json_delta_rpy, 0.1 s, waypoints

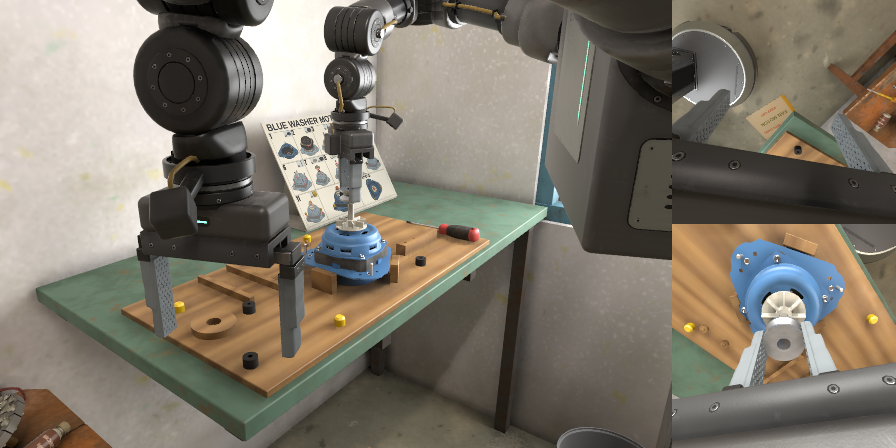R 456 -276 182, 0 0 -100, -61 79 0, 37. L 420 271 205, 0 0 -100, 100 1 0, 110. Base. Camera 217 611 430, 27 -91 -32, -96 -29 -1

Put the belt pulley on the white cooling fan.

{"right": {"position": {"x": -2.2, "y": -1.6, "z": -9.8}, "rotation": {"roll": -0.3, "pitch": 0.1, "yaw": 0.0}, "grip": 0.26}, "left": {"position": {"x": -0.2, "y": 0.0, "z": -0.4}, "rotation": {"roll": -0.7, "pitch": -0.2, "yaw": -0.1}}}
